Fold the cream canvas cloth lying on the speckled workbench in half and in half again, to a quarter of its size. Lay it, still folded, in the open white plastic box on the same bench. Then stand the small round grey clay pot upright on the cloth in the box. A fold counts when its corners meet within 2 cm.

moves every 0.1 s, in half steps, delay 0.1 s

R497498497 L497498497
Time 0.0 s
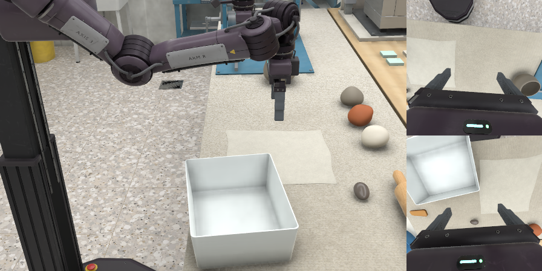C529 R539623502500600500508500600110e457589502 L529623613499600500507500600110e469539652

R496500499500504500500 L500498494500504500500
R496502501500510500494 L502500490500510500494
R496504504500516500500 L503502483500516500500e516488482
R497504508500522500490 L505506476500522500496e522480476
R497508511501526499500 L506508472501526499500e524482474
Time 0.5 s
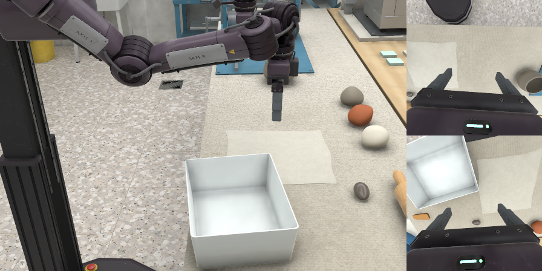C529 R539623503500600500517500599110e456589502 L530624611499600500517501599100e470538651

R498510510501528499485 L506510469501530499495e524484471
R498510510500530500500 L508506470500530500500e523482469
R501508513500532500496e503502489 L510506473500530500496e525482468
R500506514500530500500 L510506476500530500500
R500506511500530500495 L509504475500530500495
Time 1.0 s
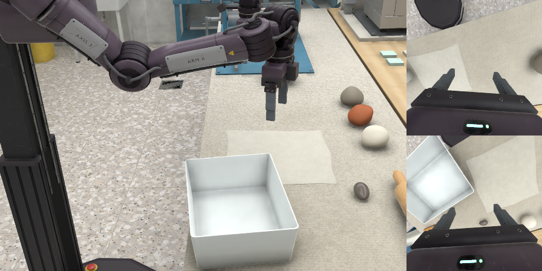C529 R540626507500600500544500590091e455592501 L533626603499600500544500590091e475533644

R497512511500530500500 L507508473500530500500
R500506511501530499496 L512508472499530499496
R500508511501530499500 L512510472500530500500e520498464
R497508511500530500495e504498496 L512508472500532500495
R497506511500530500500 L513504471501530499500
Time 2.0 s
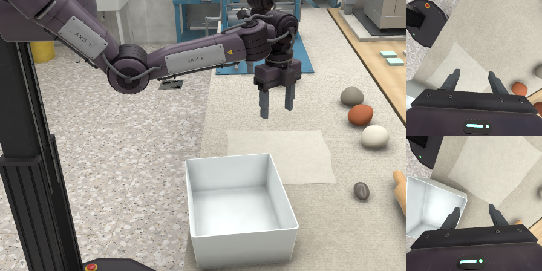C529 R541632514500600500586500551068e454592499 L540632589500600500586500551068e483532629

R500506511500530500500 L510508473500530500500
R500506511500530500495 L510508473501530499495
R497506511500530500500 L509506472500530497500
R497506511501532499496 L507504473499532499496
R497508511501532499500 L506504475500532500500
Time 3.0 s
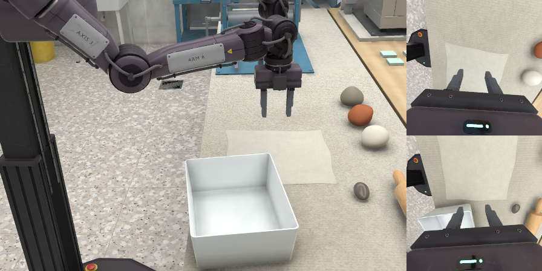C529 R542637521499600500600501497051e454592500 L547636575499600500600501497051e488534612

R497500503500508500500 L499500493501508499500
R496498501500502500503 L497498497500504500503
hold
hold
hold
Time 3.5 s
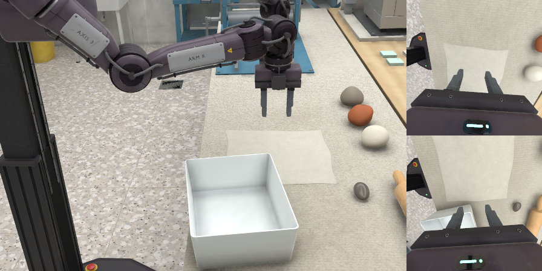C529 R542637521500600499600500493051e454592500 L547637574499600500600501492054e488534609

R497500497500500500503 L494498500500498500496
R497498497500500500496
L497498500
L497498500
hold
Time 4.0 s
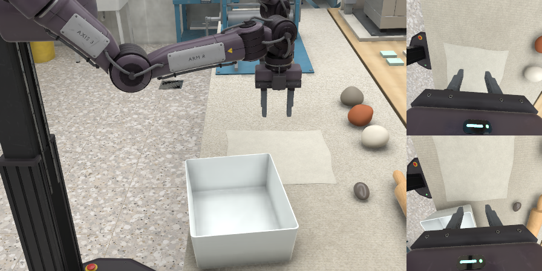C529 R542637521500600499600500493050e454592500 L547637574499600500600501493050e488534609

hold
hold
hold
R496498499 L494496500
R493498498 L492496500
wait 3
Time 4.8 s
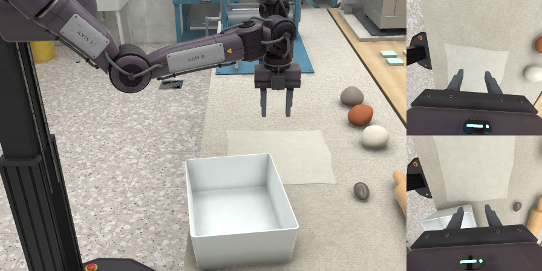C529 R542637521500600499600500493050e454592500 L547636574499600500600501493050e488534610

hold
R497506497e507500502 L496506499e502512490
R497518497e507514502 L496520499e502524490
R496534499e507528502 L496534499e502540490
R497546500e507534502 L497546500e502550490
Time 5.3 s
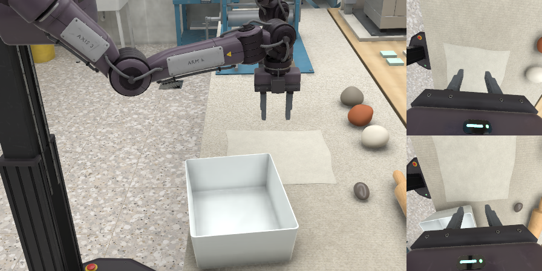C529 R542640521500600499600500493050e454594500 L547640574499600500600501493050e488536610

R497550500e507536502 L497548500e502552490
R499544499e507536502 L497544500e502550490
R497540497e507536502 L497540500e500548492
R496538499e507534502 L494538500e502546493
R496540499e507534502 L494538500e500546492
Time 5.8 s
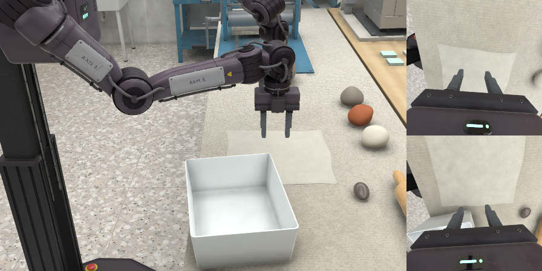C529 R542653521500600499600500493050e454606500 L547653574499600500600501493050e488549609

R497538500e507534502 L496538499e502546490
R499532499e508534500 L497534500e500542492
R499520499e508528503 L497522500e500532494
L497506500
hold
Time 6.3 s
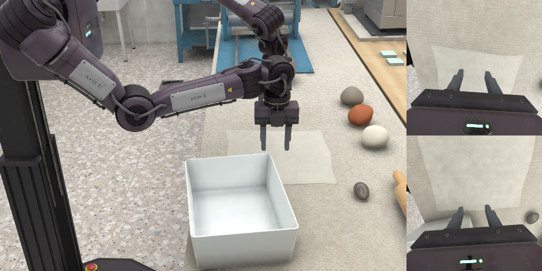C529 R542662521500600499600500493050e454617500 L547662574499600500600501493050e488559610

hold
hold
hold
R501512499 L500510500
R503526500 L501522499
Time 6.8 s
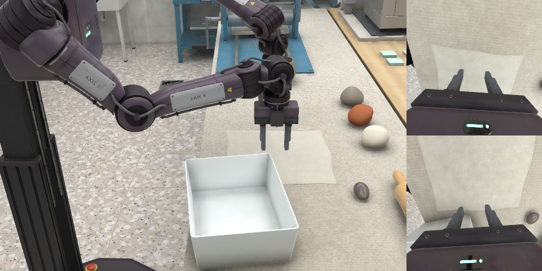C529 R542662521500600499600500493050e454617500 L547661574499600500600501493050e488559609

R503538500501500499500 L504536499
R503542500 L506542497500502497500
R503544500 L506546497
R501540501 L507544499
R501532501 L504536499
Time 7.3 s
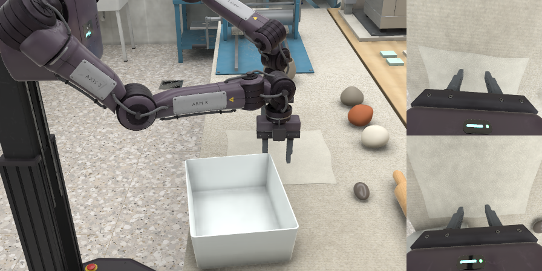C529 R544673521500600500600500493050e454616501 L549673574500600500600500492050e489566605

R500524500 L500526497
R499518499 L497522500
R496518499 L493518501
R496516499 L493514501
R496512499 L493512501
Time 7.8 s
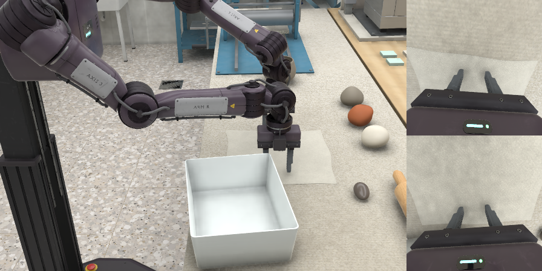C529 R544680522500600500600500493050e455615501 L550680573500600500600500492050e488573600

R497508497 L494508500
R497504497 L497504500
R497502497
L494502500
hold
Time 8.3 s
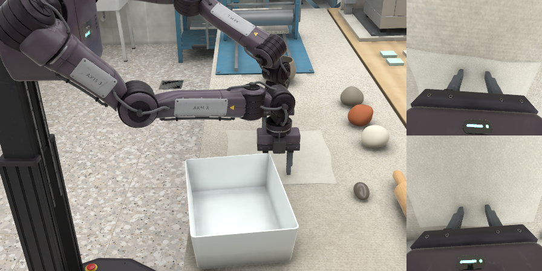C529 R544681522500600500600500493050e456615501 L550682574500600500600500492050e487575598

R496502496
hold
hold
R497504497
L496504501
R496506496
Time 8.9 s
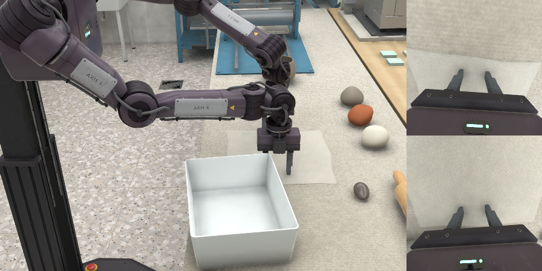C529 R544681522500600500600500493050e456615501 L550682574500600500600500492050e488575599

hold
hold
R496506496500500500493 L496504501500498500493
hold
hold
hold
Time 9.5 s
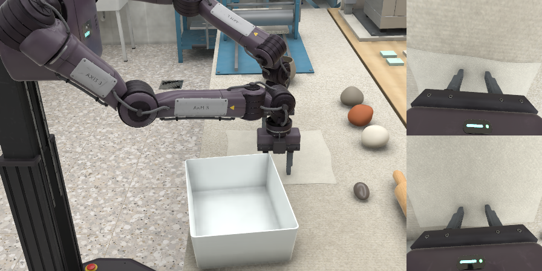C529 R544681522500600500600500493050e456615501 L550682574500600500600500493050e487575598

hold
hold
R497506497500502500495 L496504501500500500495
hold
R497506497500500500500
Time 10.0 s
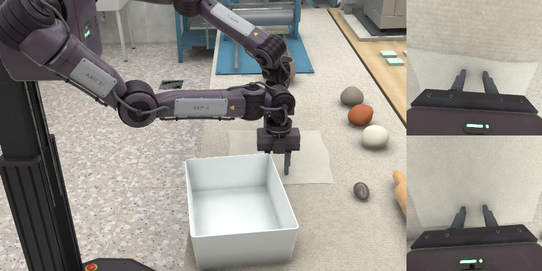C529 R544681521500600500600500492039e456615501 L550682574500600500600500493039e487575598

hold
R497506497500500500494 L496504501500500500494
hold
hold
hold
R497506497500500500494 L496504501500500500495
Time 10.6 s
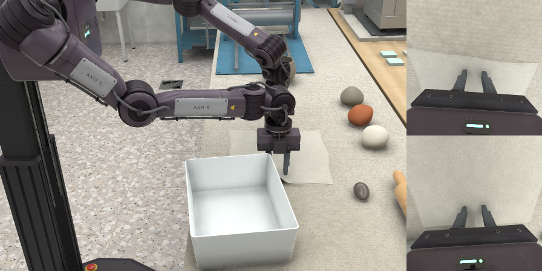C529 R544681522500600500600500493034e456615501 L550682574500600500600500493034e487575598

hold
hold
hold
R496506496500500500495 L496504501500500500494
hold
hold
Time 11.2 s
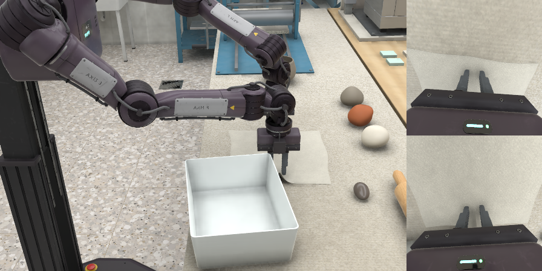C529 R544681522500600500600500493024e456615501 L550682574500600500600500493024e487575598

hold
R496506496500502500494 L496504501501500499495
hold
R497506497500500500500 L496504501500500500500
hold
R497506497500500500494 L496504501500500500494
hold
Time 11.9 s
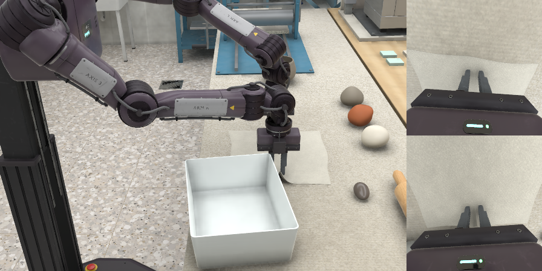C529 R544681521500600500600500493019e456615501 L550682574500600500600500492019e487575598

hold
hold
R496506496500500500496 L497504500500500500496
hold
hold
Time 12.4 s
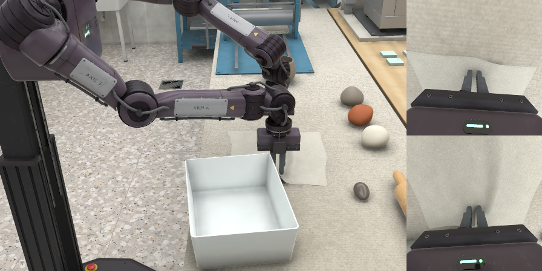C529 R544681522501600500600499493011e456615501 L550682574500600500600500492010e487575598

hold
R496506496500502500496 L496504501500500500497
hold
R496506496499500501504 L494504500500500500504
hold
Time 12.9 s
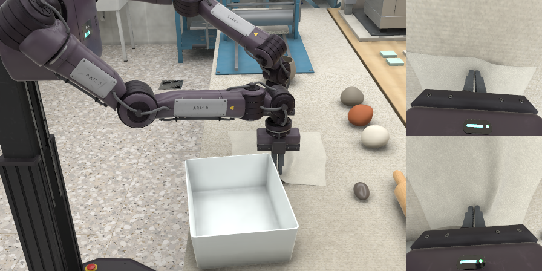C529 R544681521501600500600499493004e456615501 L550682574500600500600500492004e487575598

R497506497500500500495 L496504501500500500495
hold
hold
hold
R496506496
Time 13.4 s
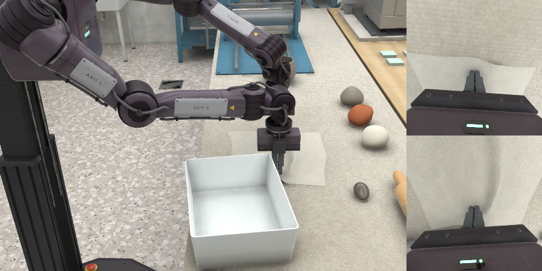C529 R544681522501600500600499493002e456615501 L550682573500600500600500492000e487575598

hold
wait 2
L494494503
L494484503
L494478500
L494474497500498500521
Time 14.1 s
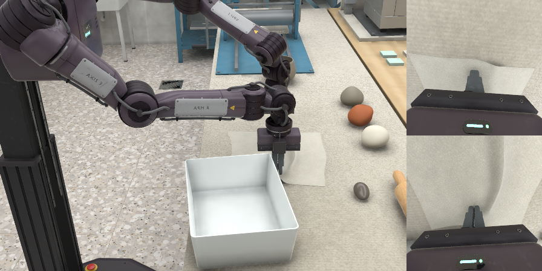C529 R544681521500600500600500493002e456615501 L550680574500600500600500492000e488574599

L496474496
L499476490500500500540
L502482490500500500540
L500488492500500500540
L500494494500500500540
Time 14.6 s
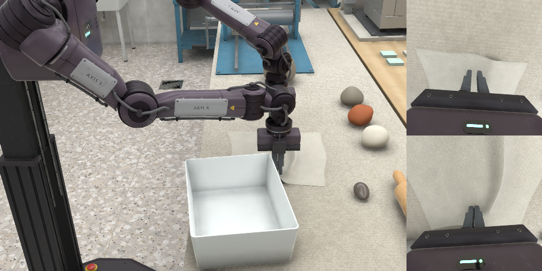C529 R544681521501600500600499493002e456615501 L550674572500600500600500493019e488570601

L500496497500500500539
hold
hold
hold
L499510493500500500492
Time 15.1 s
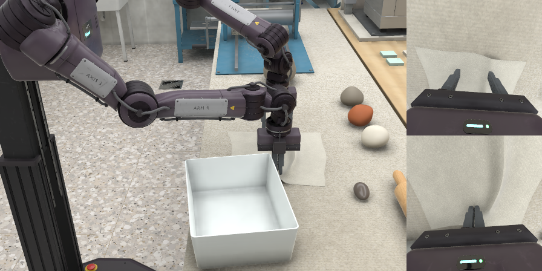C529 R544681521501600500600499493002e456615501 L551674572500600500600500493066e488570600

L500522489500500500489
L500526489
L500522494
L497518497
L497514497
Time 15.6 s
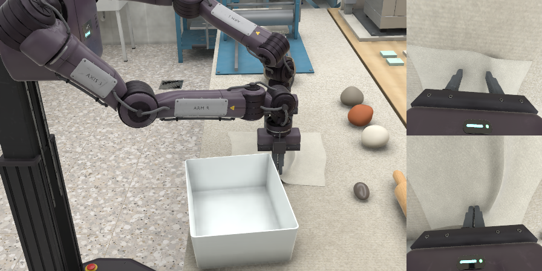C529 R544681521501600500600500493002e456615501 L552679570500600500600500493055e487575594

L497512500
L496508499
L494504500
hold
hold
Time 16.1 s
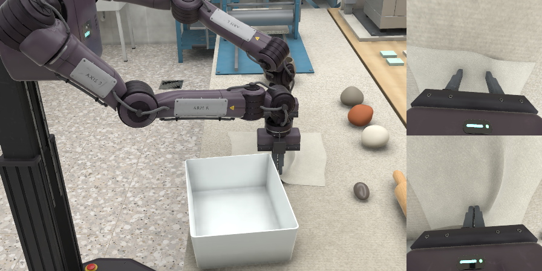C529 R544681521501600500600499493002e456615501 L552682569500600500600500493055e486578591

L494504500500500500494
hold
hold
hold
hold
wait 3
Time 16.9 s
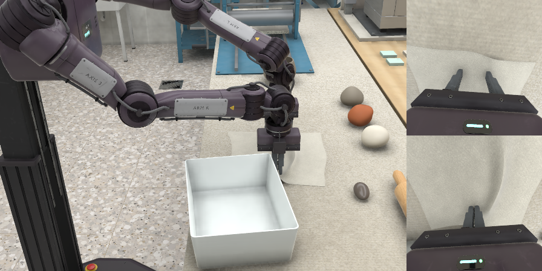C529 R544681521501600500600499493002e456615501 L552682569500600500600500493055e486579590

L494502500500500500494
hold
hold
L493502501500500500495
hold
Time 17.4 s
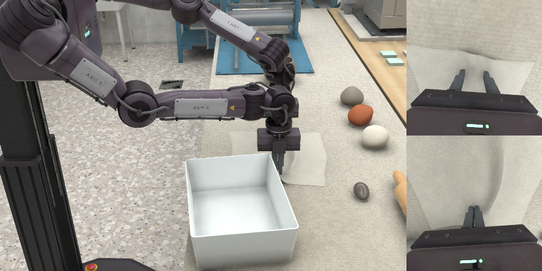C529 R544681521501600500600499493002e456615501 L552682569500600500600500493043e486579590

hold
L493502501500500500495
hold
hold
L493502501500500500494
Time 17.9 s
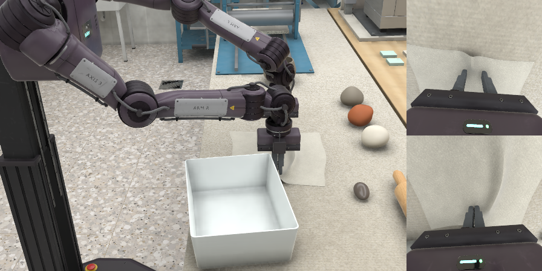C529 R544681521501600500600499493002e456615501 L552682569500600500600500493034e486578590

hold
hold
hold
L493504501500500500494
hold
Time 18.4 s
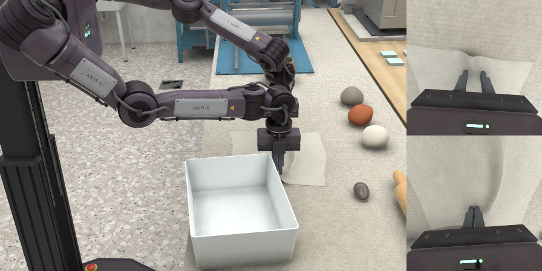C529 R544681521501600500600499493002e456615501 L552682569500600500600500493024e486578590

hold
hold
L493502501500500500495
hold
hold
hold
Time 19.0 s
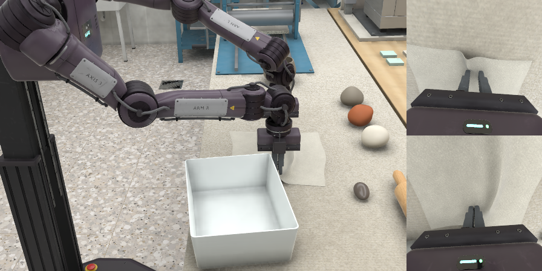C529 R544681521501600500600499493002e456615501 L552682569501600500600499493019e486578591

L491504503500500500494
hold
hold
hold
L491504503501500501496
hold
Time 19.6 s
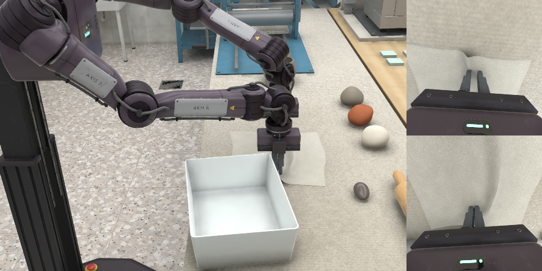C529 R544681521501600500600499493002e456615501 L552682569501600500600499493014e486578591

hold
hold
L491504503500500500496
hold
L490504504501500501503
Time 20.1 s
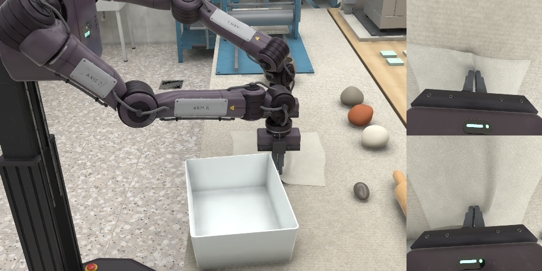C529 R544681521501600500600499493002e456615501 L552682569501600500600499493005e486578591

hold
L490504504501500501495
hold
hold
hold
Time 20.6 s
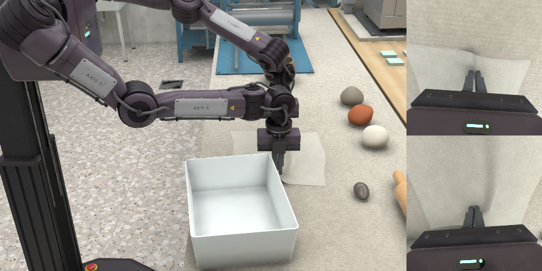C529 R544681521501600500600499493002e456615501 L552682569501600500600499493005e486578590

L491504506
hold
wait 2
L491496506
L491490506500500500518
L493488507
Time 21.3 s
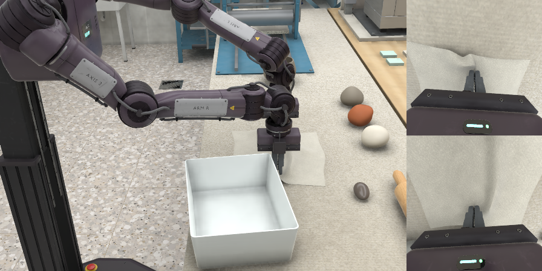C529 R544681521501600500600499493002e456615501 L552681569500600500600500492002e486578591

L493492507501500501540
L490496507501500501540
L489498503500500500531
L487498504
L484496501
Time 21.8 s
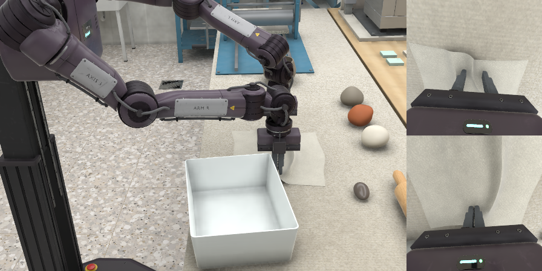C529 R544681521501600500600500493002e456615501 L551680570500600500600500492044e487576594

hold
hold
hold
L494478500
L489458500500500500497
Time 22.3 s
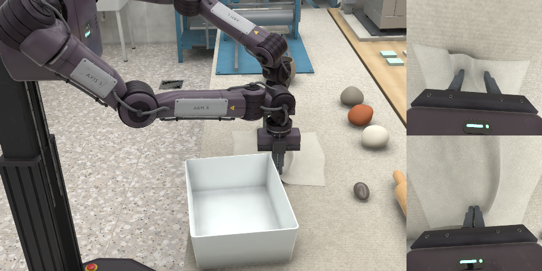C529 R544681521501600500600499493002e456615501 L550680570500600500600500492047e487575597

L482460501
L467474501500500500484
L446486502
L431492506501500501474
L429498507
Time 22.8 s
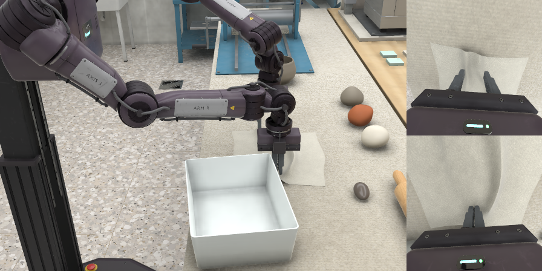C529 R544681521500600500600500493002e456615501 L542672570501600500600499493038e488566609

L439504506500500500492
L448518503
L458530499
L475534500
L492532500
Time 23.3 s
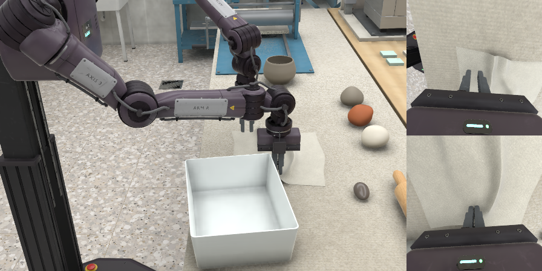C529 R544681521501600500600499493002e456615501 L527675572501600500600500492016e486567620

L496528499
L499522499
L496512499
L494506500500500500497
L492506500500500500492
